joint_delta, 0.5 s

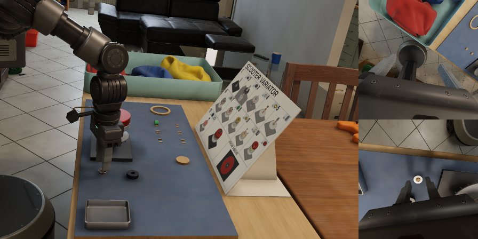R joints 28 115 -61 107 -55 13 96, 212 -680 48, 0 1 -100, 5 100 1, 36. L joints 150 -3 -113 102 -47 53 -156, 386 -29 324, 0 0 -100, 0 -100 0, 110. Torso joints 594. Base. Camera -190 -1580 623, 52 75 -40, 85 -52 13

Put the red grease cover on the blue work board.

R493561580508439570502500 L500501500501500500500500 B500500500
